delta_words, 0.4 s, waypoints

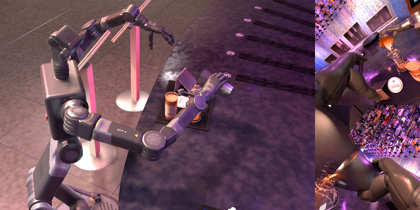R 313 1001 1471, 45 53 71, 38 -84 38, 65, tips 17 7 124, 21 88 125, 3 87 125, -13 86 122, -28 84 109. L 45 909 1682, 35 93 -10, -90 36 25, 96, tips 15 12 123, 21 -106 124, 4 -106 125, -13 -107 122, -28 -104 102. Camera 2239, 2 61 79, 100 -3 0

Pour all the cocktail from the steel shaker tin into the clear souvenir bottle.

R left 1 up 2 near 1 tipaway 0 close 15t501546489i500473497m500486498r501494499l500497500 L right 0
